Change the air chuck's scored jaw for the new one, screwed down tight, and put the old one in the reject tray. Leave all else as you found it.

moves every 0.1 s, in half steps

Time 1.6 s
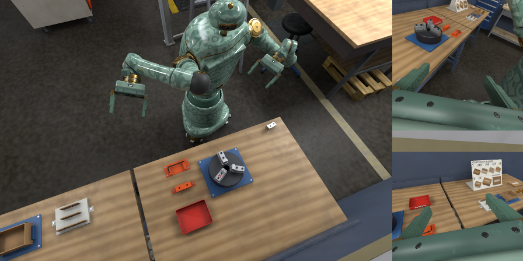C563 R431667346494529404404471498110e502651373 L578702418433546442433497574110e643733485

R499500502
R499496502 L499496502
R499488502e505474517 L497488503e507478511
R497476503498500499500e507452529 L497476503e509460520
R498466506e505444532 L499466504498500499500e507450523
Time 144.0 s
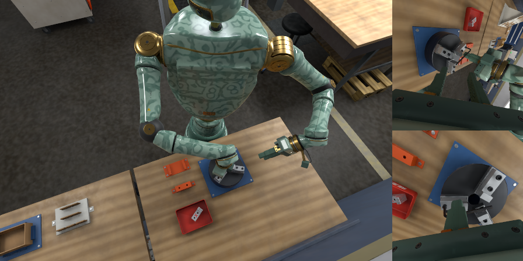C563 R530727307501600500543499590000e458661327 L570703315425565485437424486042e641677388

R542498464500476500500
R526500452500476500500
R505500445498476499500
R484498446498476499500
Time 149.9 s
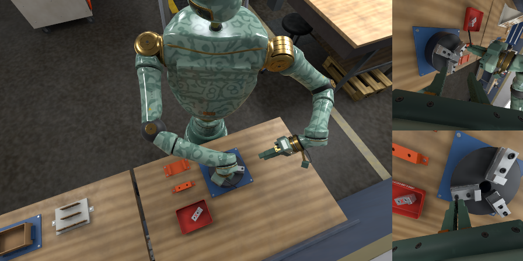C563 R528726299502600500564499577005e460660326 L570703314425565485437424486042e641677388

R496500499502564501500
R496500499500558500500
R496500499500554500500
R496500502500542500500
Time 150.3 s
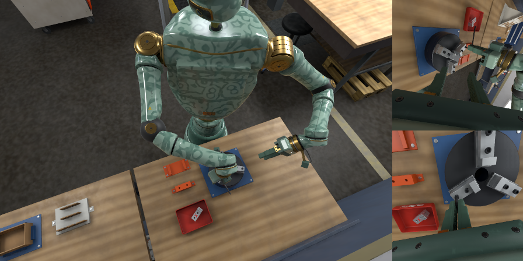C563 R527726298502600500590499543005e460658326 L570703314425565485437424486042e641677388

R497500500500530500500
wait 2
R499500502
hold
R499500502501504498500
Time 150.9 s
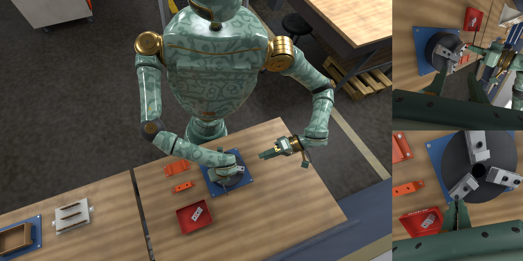C563 R527726298501600499595499532005e460658326 L570703314425565485437424486042e641677388

R499500502501508498500
R499500502500514500500
R497500500502520501500
R496500502502526501500
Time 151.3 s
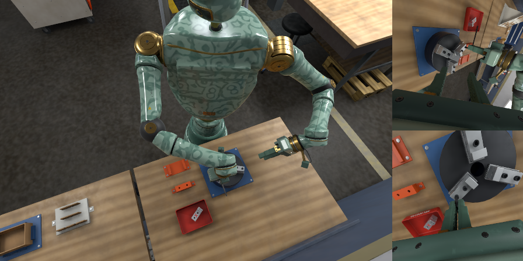C563 R527726298501600500597499524005e460658326 L570703314425565485437424486042e641677388

R496500502500524500500
R496500502501516498500
R497500500501510498500
hold
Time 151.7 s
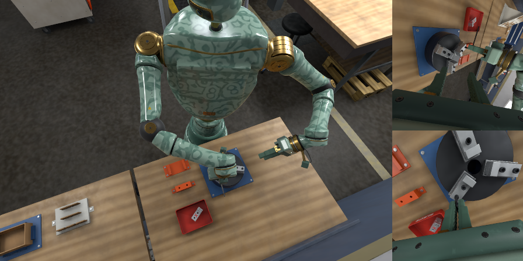C563 R527726298502600500599498514006e460657325 L570703314425565485437424486042e641677388

hold
R499500502500498500500
R499500502500492500500
R499500502500490500500
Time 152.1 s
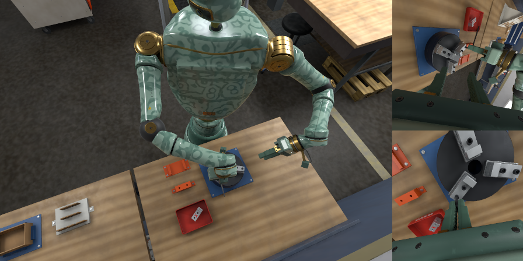C563 R527726298501600500599499517005e460657326 L570703314425565485437424486042e641677388

R499500502500490500516
hold
hold
hold
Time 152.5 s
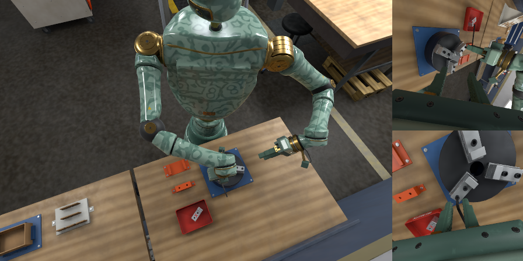C563 R527726298501600500598499521021e460658326 L570703314425565485437424486042e641677388

R500498500
R500490500
R500478500501500498500
R500466500500500490500
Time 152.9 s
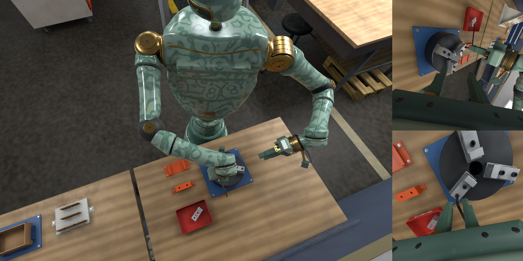C563 R527724298502600500598498521021e459657325 L570703314425565485437424486042e641677388

R500460497501502480500
R498462490500506462500
R493468484500510446500
R486478479502512437500
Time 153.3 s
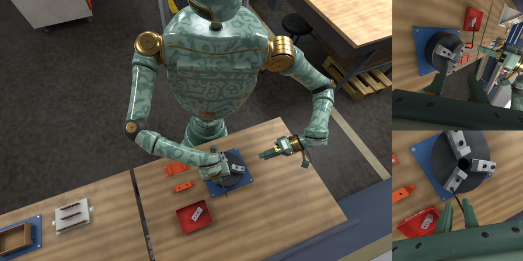C563 R526715295533594499593467516021e445658327 L570703314425565485437424486042e641677388

R484488475503510433500
R487500474504510431500
R489510476504510431500
R494518482505508437500
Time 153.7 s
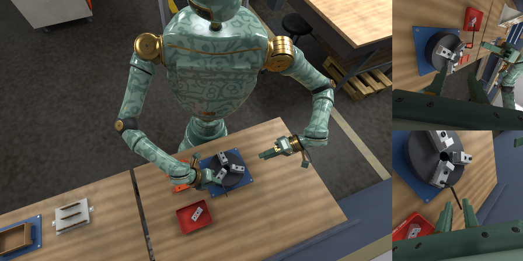C563 R523716289574568498567427508021e429673338 L570703315425565485437424486042e641677388

R498524486504508447500
R503524493502506466500
R506520499501504483500
R503510503501502493500
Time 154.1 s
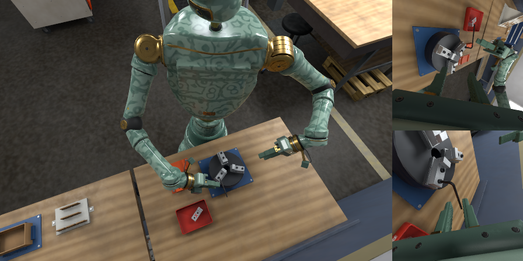C563 R523720288586550496550414505021e430684346 L570703314425565485437424486042e641677388

hold
R500500500
hold
R502500501500498500500
R507502501
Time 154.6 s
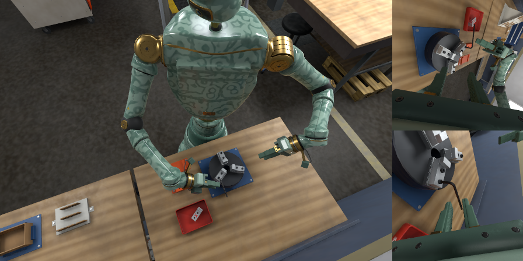C563 R523720288587549497550413505021e430685346 L570703314425565485437424486042e641677388

R513506500503496500500
R520510498503494500500
R525512497503492500500
R524512499
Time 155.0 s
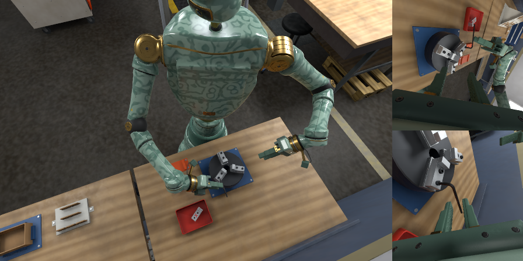C563 R527722288587549501549413505021e436685344 L570703314425565485437424486042e641677388

R517510501
R512508502
R507504501
hold
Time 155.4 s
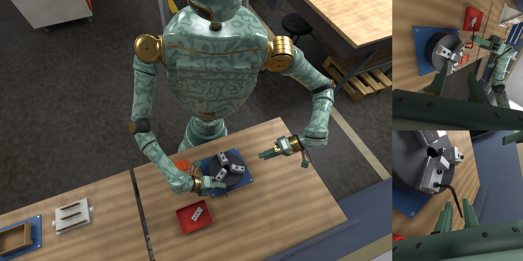C563 R530724288587549502549413505021e439685344 L570703315425565485437424486042e641677388

hold
R499500502500500500479
hold
hold
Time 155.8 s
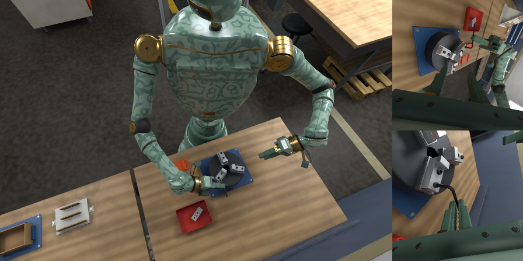C563 R530724288587549502549413505005e439685344 L570703314425565485437424486042e641677388

hold
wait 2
R499496502498500499500
R499492502494500498500
R499482504488498498500
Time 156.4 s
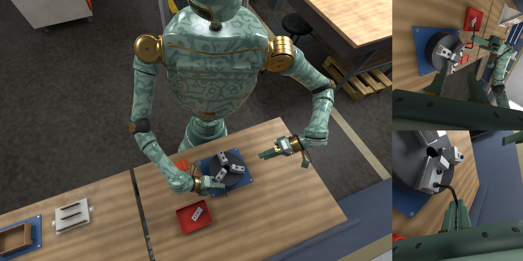C563 R530724288587548501548413507005e438686344 L570703314425565485437424486042e641677388

R497470507483496499500
R486458514471490505500
R471450523456482510500
R453460536442474518500
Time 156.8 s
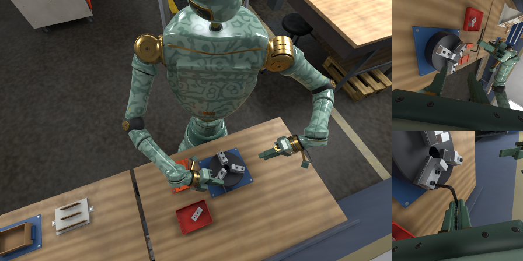C563 R527715290586551495550419529005e430684346 L570703314425565485437424486042e641677388

R438478545433466523500
R430498552429462528500
R429514553429460528500
R428530555432456530500
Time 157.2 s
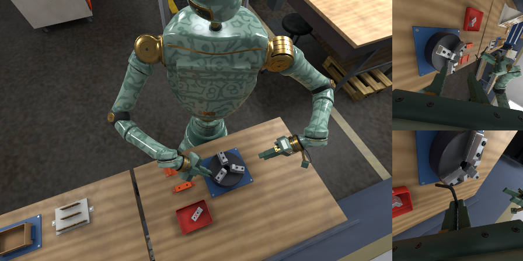C563 R513714301577562486549457576005e414682355 L570703314425565485437424486042e641677388

R423540554434454534500
R420548551438454535500
R420554549440454536500
R417562549441450538500
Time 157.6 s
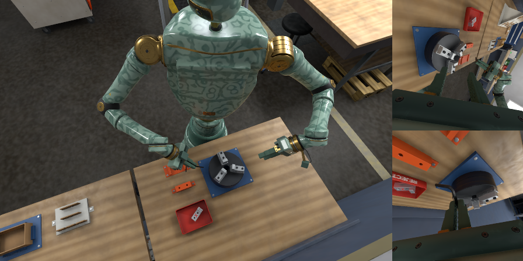C563 R496724312566572477523510597005e402679367 L570703315425565485437424486042e641677388

R414568543445450540500
R413572538450450540500
R417574533457454537500
R437572521472468526500
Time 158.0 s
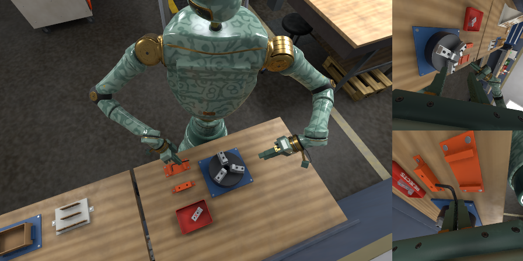C563 R478739320553579470480547586005e393675379 L570703315425565485437424486042e641677388

R460564511483484515500
R481546505494494508500
R493528502
R499512502
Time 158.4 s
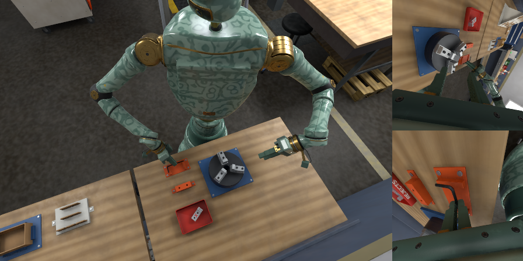C563 R472750321550580468470551581005e393677381 L570703315425565485437424486042e641677388

R499504502500500500500
R500500500
hold
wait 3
R503498500
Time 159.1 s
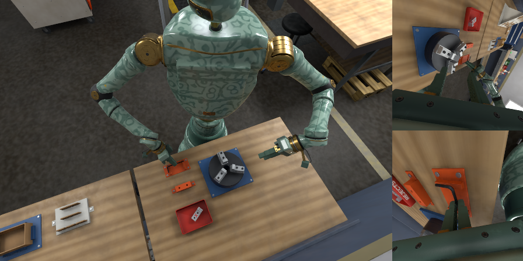C563 R472751321550580468470551581005e393677381 L570703315425565485437424486042e641677388

hold
R500498500
hold
hold
R502502501
